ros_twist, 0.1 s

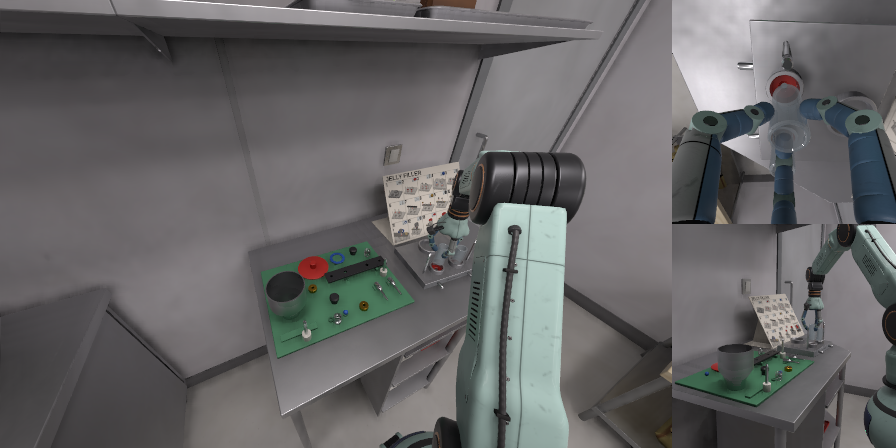R 356 -431 128, 0 0 -100, 79 -61 0, 29, tips 0 -19 146, 21 12 146, -21 12 146. Base. Camera 48 167 665, 70 -39 -60, -49 -87 0

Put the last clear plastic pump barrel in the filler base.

twist: {linear: {x: -0.001, y: 0.002, z: -0.012}, angular: {x: 0.00, y: 0.00, z: 0.00}}
gripper: {position: 0.015}
thumb: {thumb_x: 0.000, thumb_y: 0.000, thumb_z: 0.000}
index: {index_x: 0.000, index_y: 0.000, index_z: 0.000}
middle: {middle_x: 0.000, middle_y: 0.000, middle_z: 0.000}
cmd_vel: {linear: {x: 0.000, y: 0.000}, angular: {z: 0.00}}
